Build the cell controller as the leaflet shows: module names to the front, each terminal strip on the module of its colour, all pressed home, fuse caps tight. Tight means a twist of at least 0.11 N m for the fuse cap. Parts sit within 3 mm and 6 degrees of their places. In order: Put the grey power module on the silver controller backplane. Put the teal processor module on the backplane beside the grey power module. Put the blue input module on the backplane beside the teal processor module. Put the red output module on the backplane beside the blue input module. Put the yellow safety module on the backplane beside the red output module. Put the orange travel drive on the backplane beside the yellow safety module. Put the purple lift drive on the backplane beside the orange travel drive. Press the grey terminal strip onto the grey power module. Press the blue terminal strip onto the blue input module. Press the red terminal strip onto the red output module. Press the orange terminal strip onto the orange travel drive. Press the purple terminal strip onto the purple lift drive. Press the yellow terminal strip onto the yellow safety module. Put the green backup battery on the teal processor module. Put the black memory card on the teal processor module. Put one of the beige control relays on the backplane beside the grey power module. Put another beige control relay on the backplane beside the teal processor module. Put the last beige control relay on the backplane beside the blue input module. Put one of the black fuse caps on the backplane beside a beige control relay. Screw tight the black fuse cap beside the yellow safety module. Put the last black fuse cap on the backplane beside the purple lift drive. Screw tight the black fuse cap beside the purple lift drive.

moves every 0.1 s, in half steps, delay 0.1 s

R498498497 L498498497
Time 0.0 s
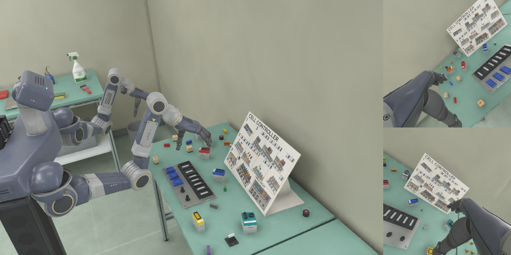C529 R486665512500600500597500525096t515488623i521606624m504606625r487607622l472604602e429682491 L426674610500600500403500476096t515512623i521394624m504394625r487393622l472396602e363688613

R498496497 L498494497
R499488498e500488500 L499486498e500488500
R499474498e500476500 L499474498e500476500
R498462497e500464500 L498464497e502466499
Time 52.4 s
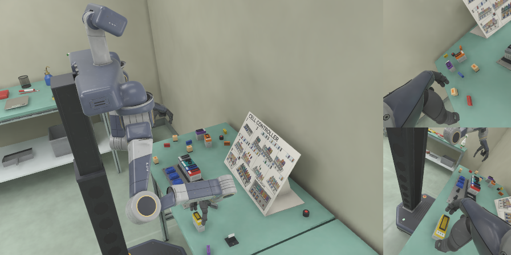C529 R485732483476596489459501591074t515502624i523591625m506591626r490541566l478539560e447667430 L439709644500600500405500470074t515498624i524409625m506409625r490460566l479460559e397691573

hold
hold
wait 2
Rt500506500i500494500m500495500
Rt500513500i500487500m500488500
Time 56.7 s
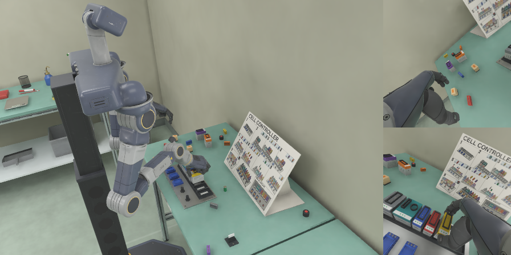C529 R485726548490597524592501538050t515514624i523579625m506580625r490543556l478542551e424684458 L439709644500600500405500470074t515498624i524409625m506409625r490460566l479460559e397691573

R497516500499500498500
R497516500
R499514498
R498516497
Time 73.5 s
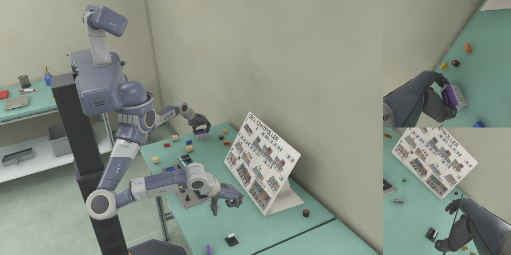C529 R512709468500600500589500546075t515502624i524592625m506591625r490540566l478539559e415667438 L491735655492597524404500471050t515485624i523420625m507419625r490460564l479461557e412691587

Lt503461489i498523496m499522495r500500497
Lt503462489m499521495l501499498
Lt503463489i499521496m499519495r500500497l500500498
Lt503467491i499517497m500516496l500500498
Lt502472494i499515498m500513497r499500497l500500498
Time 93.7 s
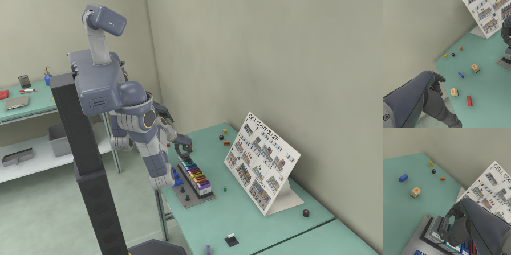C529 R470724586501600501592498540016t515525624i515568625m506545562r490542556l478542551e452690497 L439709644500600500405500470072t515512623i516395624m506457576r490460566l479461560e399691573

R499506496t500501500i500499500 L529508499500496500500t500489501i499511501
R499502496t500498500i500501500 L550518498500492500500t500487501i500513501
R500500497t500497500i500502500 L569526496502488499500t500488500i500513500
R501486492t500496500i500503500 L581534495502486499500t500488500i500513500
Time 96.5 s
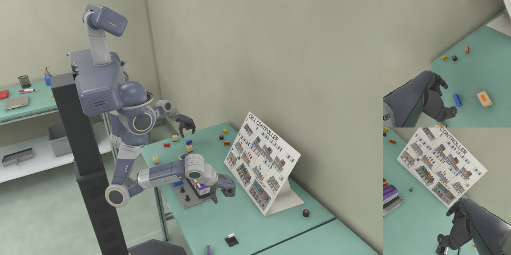C529 R511711484500600501589499547032t515514624i515579625m506544574r490540566l479539559e418686475 L473729643500600500413500451032t515485624i515421625m506456574r490460566l478461560e397691576

R497500500
hold
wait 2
R496500501
hold
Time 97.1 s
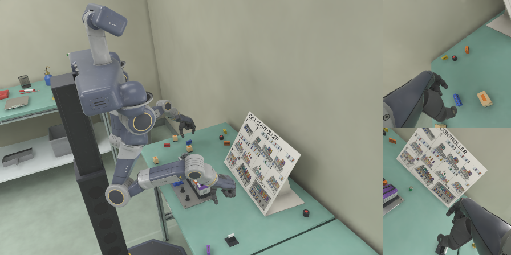C529 R511711484500600501589500546032t515514624i515579625m506544574r490540566l479539559e418686475 L473729643500600500413500451032t515485624i515421625m506456574r490460566l478461560e397691576

hold
hold
L500522500
L500546500
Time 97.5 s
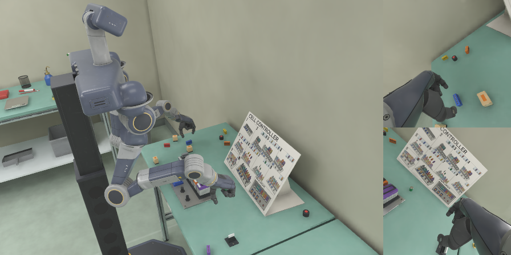C529 R511711484500600501589500546032t515514624i515579625m506544574r490540566l479539559e417686475 L473730643501600500413501451032t515485624i515421625m506456574r490460566l478461560e397691576

L499554498498500501500
L497546500
L498526501
hold
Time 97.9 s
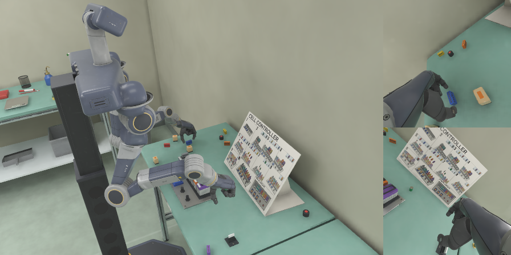C529 R511711484500600501589500546032t515514624i515579625m506544574r490540566l479539559e417686475 L473740643500600499413499451032t515485624i515421625m506456574r490460566l478461560e397691576

hold
hold
hold
Lt500495500i500504500
Lt500487500i500512500
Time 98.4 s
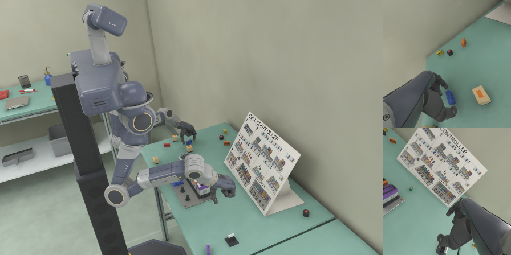C529 R511711484500600501589500546032t515514624i515579625m506544574r490540566l479539559e417686475 L473741643500600499413500451030t515484625i515421625m506456574r490460566l478461560e397691576

Li500512500
Lt500499500i500502500
Lt500494499i501506499m500500499r500500499l501500499
Lt501486496i502514496m500500497r500500497l501500497
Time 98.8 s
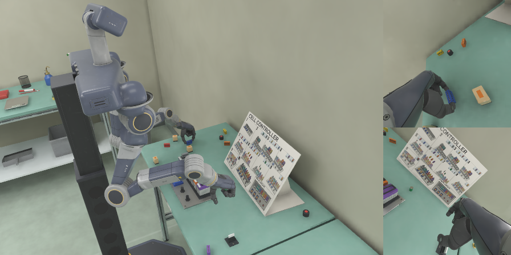C529 R511711484500600501589500546032t515514624i515579625m506544574r490540566l479539559e417686475 L473741643500600499413500451019t515476625i515429625m506456574r490460566l479461560e397691576

Lt502479494i503520494
Lm500500497r500500497l501500497
Lt502479494i503520494m500500497r500500497l501500497
Lm500500497r500500497
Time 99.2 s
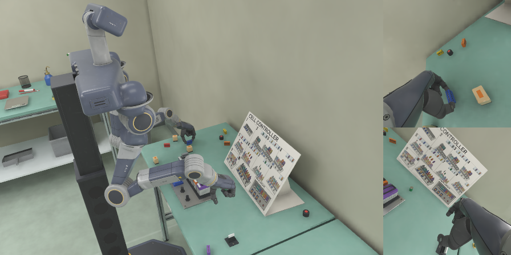C529 R511711484500600501589500546032t515514624i515579625m506544574r490540566l479539559e417686475 L473741643500600499413500451016t515474624i516431625m507456570r490460562l479461556e397691576

Lm500500497r500500497l500500498
L499496498m500500497r500500497l500500498
L500476493
L499456481m500500497r500499498l500499498
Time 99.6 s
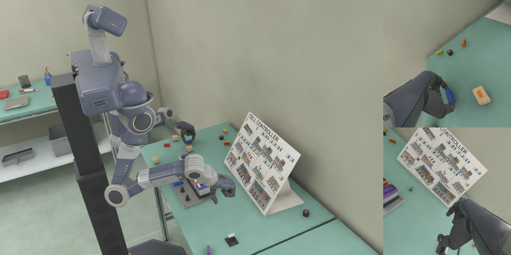C529 R511711484500600501589500546032t515514624i515579625m506544574r490540566l479539559e417686475 L473739643500600499413500451016t515474624i517431625m507456567r490460559l479461553e397691576

L501442454
L504438428500502500500
L506440411500504500500t503480494i501520494m500499498r500499499l500499499
L506446404500504500500
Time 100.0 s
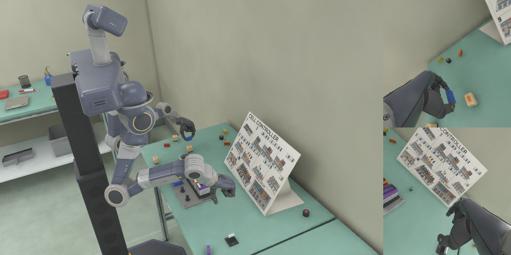C529 R511711484500600501589500546032t515514624i515579625m506544574r490540566l479539559e417686475 L474726629500600500412500452016t515474624i516431625m507456564r490459558l479460552e390690572

L508452400500504500500
L507456398500506500500r499499499l500499499
L508462397
L509466394500504500500
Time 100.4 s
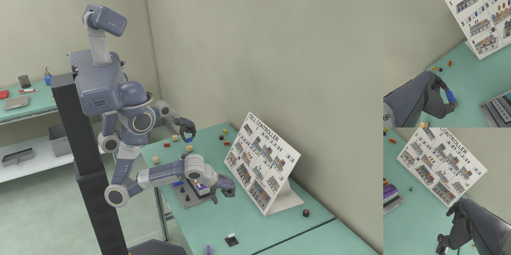C529 R511711484500600501589500546032t515514624i515579625m506544574r490540566l479539559e417686475 L476716607500600500411500455016t516474624i515431625m507455563r490458556l478458551e382688570

L509472391500504500500
L508478392499504498500e492500513
L508486392499504498500e502504516
L508494392500506500500e515508527
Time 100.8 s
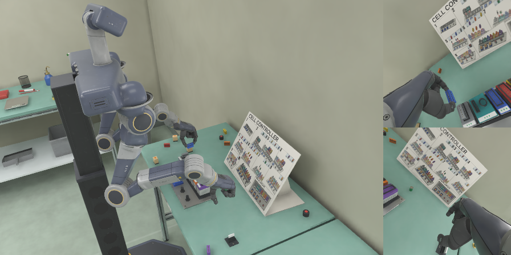C529 R511711484500600501589500546032t515514624i515579625m506544574r490540566l479539559e417686475 L478711583501600501410501457016t516474624i515431625m507455563r490458556l478458551e380688574

L508510397e521508529
L508528410498504501500e521506525
L502540439t500480494r500499499e507502512
L499544468e493500500
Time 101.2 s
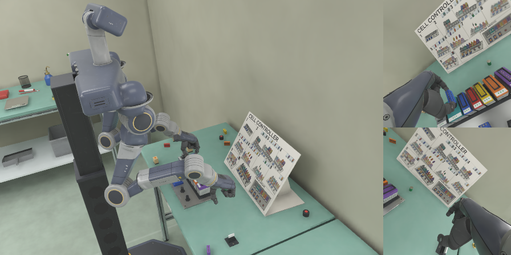C529 R511711484500600501589500546032t515514624i515579625m506544574r490540566l479539559e417686475 L479716564500600501408501460016t516474624i515431625m507455563r490458556l478458551e384689578

L497528490499500498500e490500497
R498498501 Le494500499
L498500501
hold
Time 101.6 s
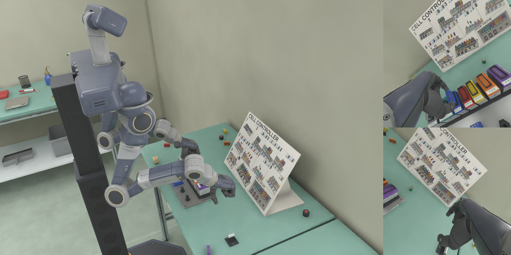C529 R511711484500600501589500546032t515514624i515579625m506544574r490540566l479539559e417686475 L479720563501600500408501460016t515474624i515431625m507455563r490457556l478458550e382689578

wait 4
L498498501
hold
hold
hold
L497504502501502502500
L496508505500504503500
hold
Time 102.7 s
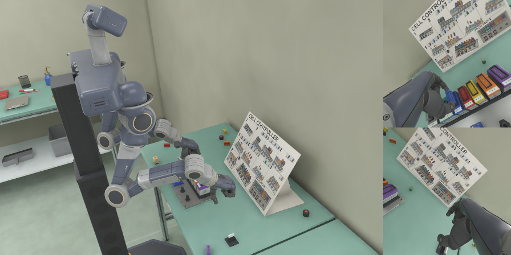C529 R511711484500600501589500546032t515514624i515579625m506544574r490540566l479539559e417686475 L479721563500600501408500461016t515474624i515431625m507455563r490457556l478458550e382689578

L497500502500500500500
hold
hold
hold
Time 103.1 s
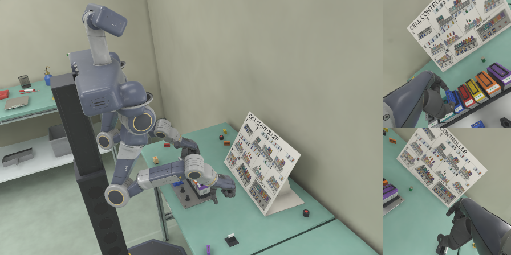C529 R511711484500600501589500546032t515514624i515579625m506544574r490540566l479539559e417686475 L479721564500600501408500461016t515474624i515431625m507455563r490457556l478458550e382689578

L498506501
L498512501
L497512500
L497510500
L498514501
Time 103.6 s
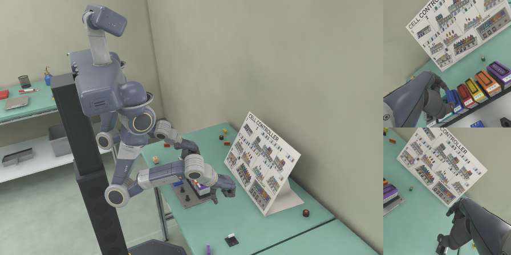C529 R511711484500600501589500546032t515514624i515579625m506544574r490540566l479539559e417686475 L479723564500600501408500461016t515474624i515431625m507455563r490457556l478458550e381688577

L498514501
hold
hold
hold
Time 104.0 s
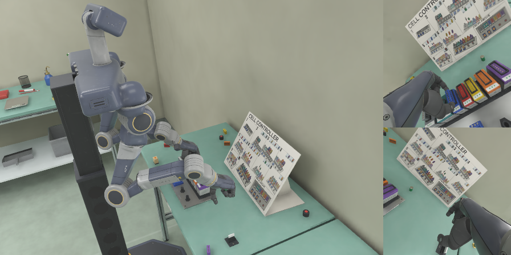C529 R511711484500600501589499546032t515514624i515579625m506544574r490540566l479539559e417686475 L479724564501600501408501461016t515474624i515431625m507455563r490457556l478458550e381688577

L498506501t501490498i502511498
L498502501t500499500i500500501
L498502501t500501500i500498500
L497496502t500502500i500497500
L493474508t500503500i500497500
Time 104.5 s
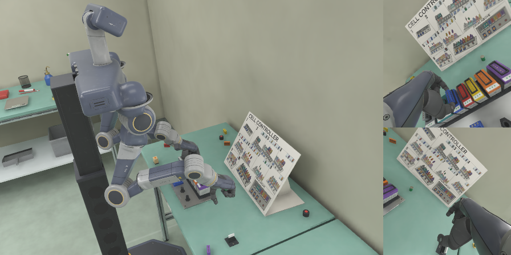C529 R511711484500600501589500546032t515514624i515579625m506544574r490540566l479539559e417686475 L479724564500600501408500461019t515476624i515429626m507455563r490457556l478458550e381688577

L490448517t500509500i500493500m500501503r500501502l500501501
L476438542500506500500m500501506r500502506l501502505
L465444571500514500500m500500506r500502506l500501504
L454460589500518500500i500498500m500500506r500503504l501502504
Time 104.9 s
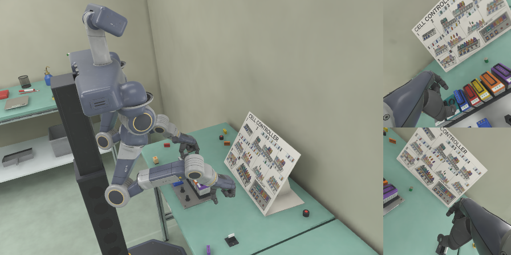C529 R511711484500600501589500546032t515514624i515579625m506544574r490540566l479539559e417686475 L476713571500600500407500464030t515484624i515422625m507456567r490459560l478460553e376686575

L450476597500520500500m500500505r500500504l500501504
L449492600500520500500m500501504l501501504
L449502600500518500500r500499503
L449510600500518500500r500500502
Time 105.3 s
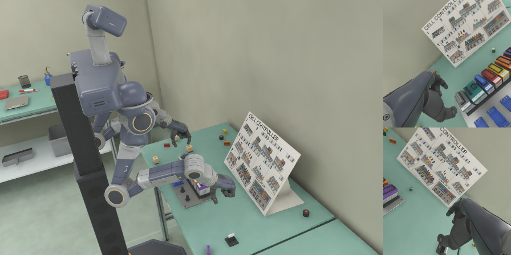C529 R511711484500600501589499546032t515514624i515579625m506544574r490540566l479539559e417686475 L466709589500600500403500476032t515485624i515421625m507456573r490460564l478461558e369682568

L450516601502520499500l500500501
L449522600502520499500
L448526595500518500500
L450534594500518500500
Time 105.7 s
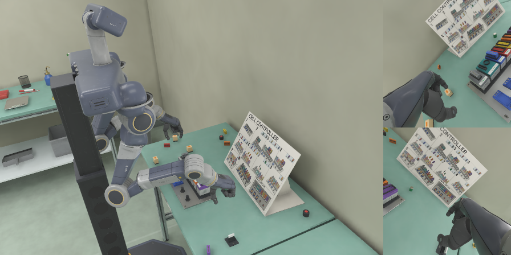C529 R511711484500600501589499546032t515514624i515579625m506544574r490540566l479539559e417686475 L454713613500600500400500492031t515485624i515421625m507457574r490460566l479461559e375684565

L453540592501518502500
L455546588501520502500
L459550580500518500500
L470544560500512500500
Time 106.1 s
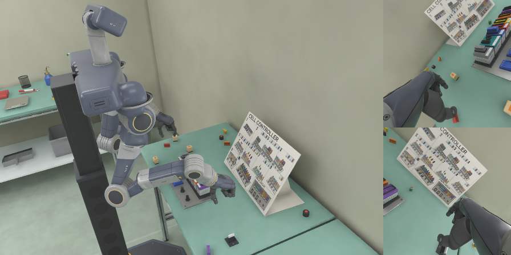C529 R511711484500600501589499546032t515514624i515579625m506544574r490540566l479539559e417686475 L444723633500600500400500506032t515485624i515421625m507457574r490460566l479461559e392690571

L478536541501508502500
L488520521
L495506506
hold
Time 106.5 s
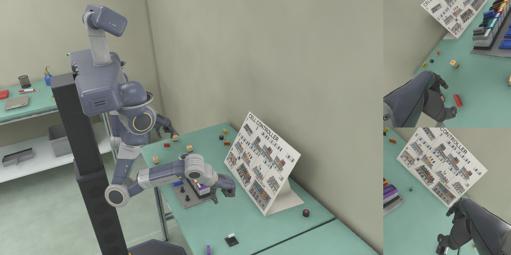C529 R511711484500600501589500546032t515514624i515579625m506544574r490540566l479539559e417686475 L441729641500600500401500511032t515485624i515421625m507457574r490460566l479461559e398691575

hold
hold
hold
hold
L499524498
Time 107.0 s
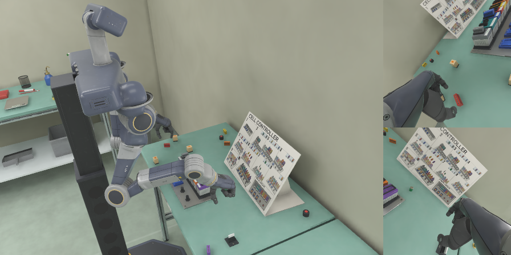C529 R511711484500600501589500546032t515514624i515579625m506544574r490540566l479539559e417686475 L441729641500600500401500511032t515485624i515421625m507457574r490460566l479461559e398691575

L500548497
L499556496
L498548497
L499528498
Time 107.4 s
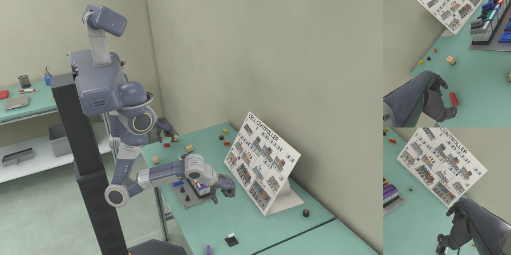C529 R511711484500600501589500546032t515514624i515579625m506544574r490540566l479539559e417686475 L441739640500600500401500511032t515485624i515421625m507457574r490460566l479461559e396691574

hold
hold
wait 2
Lt500492500i500508500
Lt500488500i500512500
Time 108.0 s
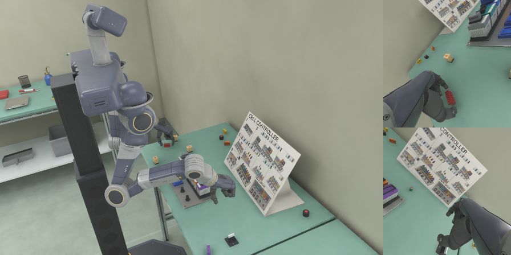C529 R511711484500600501589500546032t515514624i515579625m506544574r490540566l479539559e417686475 L441741640500600500401500511032t515485624i515421625m507457574r490460566l479461559e396691574

Lt500489500i500512500
Lt500499500i500502500
Lt500493498i501508498m500499499r500500499l500500499
L497500500t501485496i502516495m500500497r500500497l501500497
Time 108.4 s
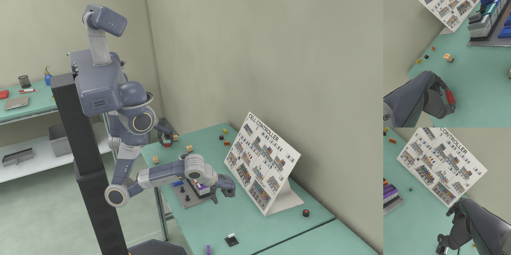C529 R511711484500600501589500546032t515514624i515579625m506544574r490540566l479539559e417686475 L441741640500600500401500511019t515477624i515430626m507457574r490460566l479461559e396691574

Lt502480495i503520494m500500497
Lt502481495m500500497r500500497l501499497
Lt502479494i503520494m500500497r500500497l501499497
Lm500500497
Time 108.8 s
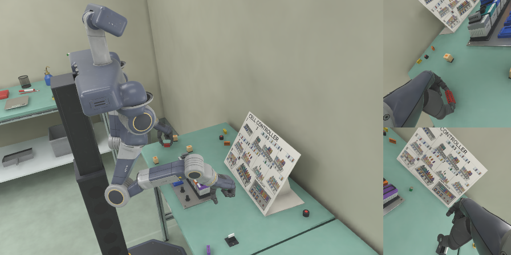C529 R511711484500600501589500546032t515514624i515579625m506544574r490540566l479539559e417686475 L441741640500600500401500511016t515476624i515432625m507457570r490460562l479461556e396691574

Lm500500497r500500497l500500498
hold
Lm500500497r500499497l500500498
L500486497
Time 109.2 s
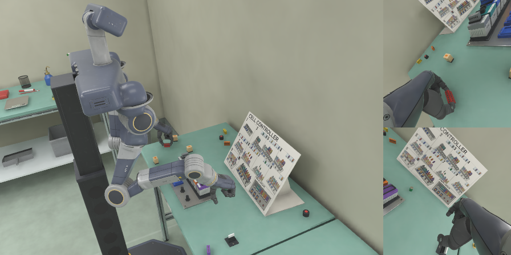C529 R511711484500600501589500546032t515514624i515579625m506544574r490540566l479539559e417686475 L441741640500600500401500511016t515475624i515432625m507456566r490460559l479460553e396691574

L500464497
L506440488502498499500m500499498r500499498l500499499
L514420472502496499500
L522414452499492498500
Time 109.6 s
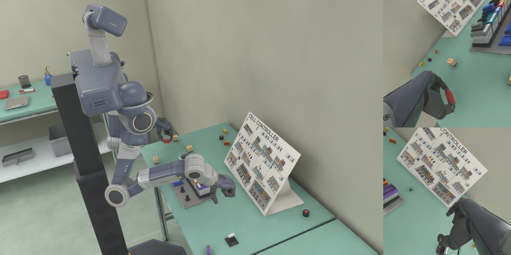C529 R511711484500600501589500546032t515514624i515579625m506544574r490540566l479539559e417686475 L442732638500600501400500509016t515475624i515432625m507456564r490458557l479460552e394691573

L526420438499486498500m500499499r499499499l500499499
L533430426499484498500
L537440418499484498500
L540452413500484500500
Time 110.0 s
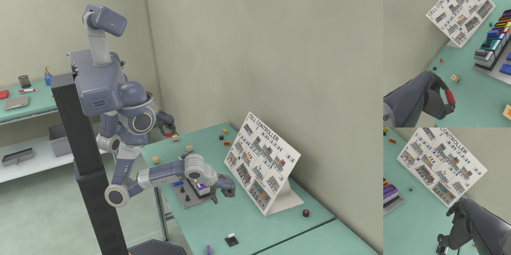C529 R511711484500600501589500546032t515514624i515579625m506544574r490540566l479539559e417686475 L450713622501600501400501498017t515475624i515432625m507455562r490458556l478458551e380686566

L544462411500484500500
L546470407499484498500
L547476406499484498500
L547484406499484498500
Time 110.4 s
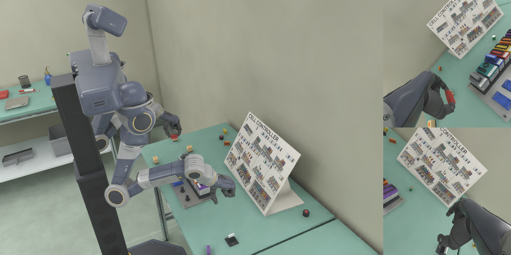C529 R511711484500600501589500546032t515514624i515579625m506544574r490540566l479539559e417686475 L460707602500600501401500486017t515475624i515432625m507455562r490458556l478458551e370682566

L548490403499484498500
L548498403499484498500
L546504401499484498500
L545512402499484498500
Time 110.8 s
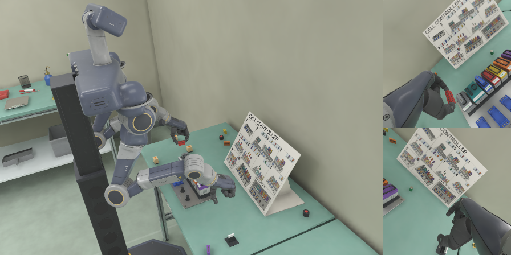C529 R511711484500600501589500546032t515514624i515579625m506544574r490540566l479539559e417686475 L470706580501600500403501475017t515475624i515432625m507455562r490458556l478458551e372685574

L546518404500484497500
L544530411500484500500
L539544419500486500500
L530552440499490498500
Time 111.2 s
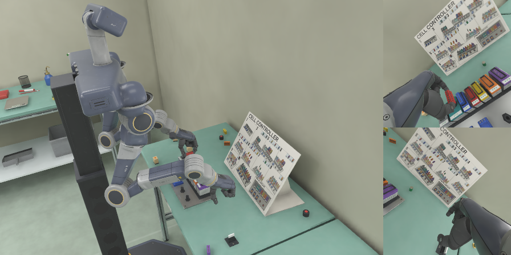C529 R511711484500600501589500546032t515514624i515579625m506544574r490540566l479539559e417686475 L480713561501600502407502464017t515475624i515432625m507455562r490458556l478458551e388690582

L517550465
L505538484
hold
L497502500
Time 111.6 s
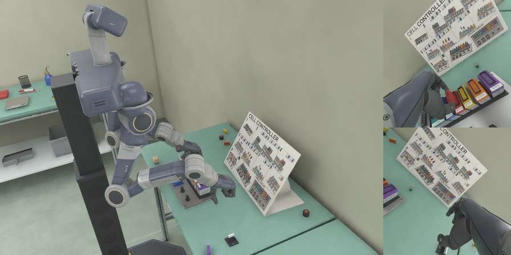C529 R511711484500600501589500546032t515514624i515579625m506544574r490540566l479539559e417686475 L482721556502600501408502462017t515475624i515432625m507455562r490458556l478458551e390691583

hold
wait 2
L500504500
L500506500500500503500
L500508500
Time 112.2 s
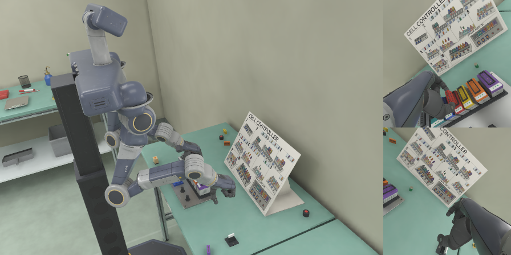C529 R511711484500600501589500546032t515514624i515579625m506544574r490540566l479539559e417686475 L482721556502600501408502462017t515475624i515432625m507455562r490458556l478458551e391691583

L500510500
L498512501
L498512501
L497510500
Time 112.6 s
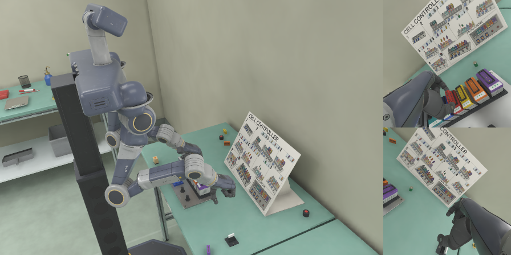C529 R511711484500600501589500546032t515514624i515579625m506544574r490540566l479539559e417686475 L483723556501600501407501462017t515475624i515432625m507455562r490458556l478458551e391691583

L497510500
L498510501t501480494r500499500
hold
hold
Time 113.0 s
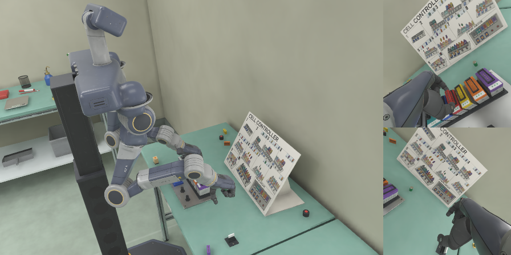C529 R511711484500600501589499546032t515514624i515579625m506544574r490540566l479539559e417686475 L483724556501600501408501462017t515475624i515432625m507455562r490457556l478458551e390691583

L498504501t500490498i502510498
L498500501t500500501i500500501r500501500
L498498501t500501500i500499500
L498494501t500502500i500498500
L504476509t500503499i500496499
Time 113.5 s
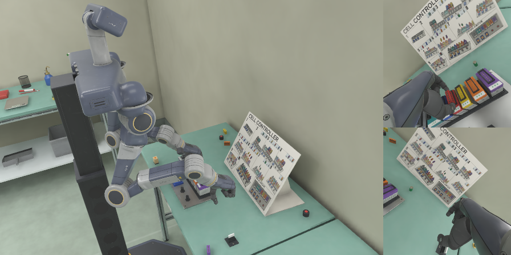C529 R511711484500600501589500546032t515514624i515579625m506544574r490540566l479539559e417686475 L483724556501600501408501462020t515478624i515430625m507455562r490458556l478458551e390691583

L512456523500502500500t500508500i500492500m500501503r500501502l500501501
L526460553500508500500t500508500i500492500m500501506r500503503l500501503
L541474579500516500500t500505500r500501506l501502506
L549488593500518500500m499500506l500500504
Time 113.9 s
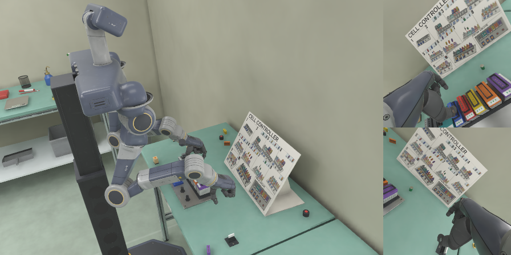C529 R511711484500600501589499546032t515514624i515579625m506544574r490540566l479539559e417686475 L489716566500600501405500468032t515486624i515422625m507456567r490460559l478460554e393691583

L551498596500520500500m499500506r500500503l500500502
L553504595499520498500m500501505r500500502l500500502
L552508594499520498500r500500502
L550510592502520499500m500500501r500500502
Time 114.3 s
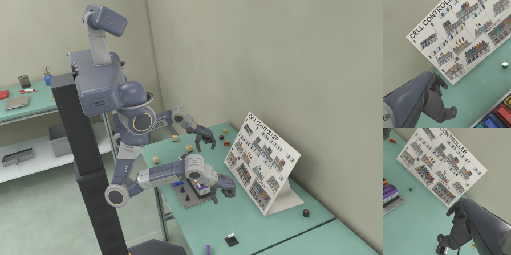C529 R511711484500600501589500546032t515514624i515579625m506544574r490540566l479539559e417686475 L500717587500600500402500482032t515486624i515421625m506457574r490460563l478460557e401692584

L550512592502520499500r500500502l501500502
L550514592500518500500r500500502
L552518594500518500500e556488553
L550520592502520499500l500501501
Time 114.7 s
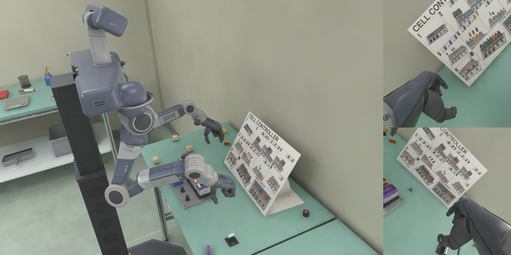C529 R511711484500600501589500546032t515514624i515579625m506544574r490540566l479539559e417686475 L512721607500600500400500497032t515486624i515421625m506456574r490460566l479460559e414690593

L548522592500520497500
L547524587499518498500
L545526581500518500500
L535524564502514499500
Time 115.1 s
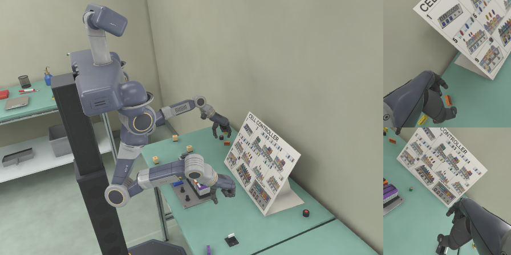C529 R511711484500600501589500546032t515514624i515579625m506544574r490540566l479539559e417686475 L523726626500600499401500511032t515486624i515421625m506456574r490460566l478461560e426684606

L523520545502508499500
L512510523
hold
hold
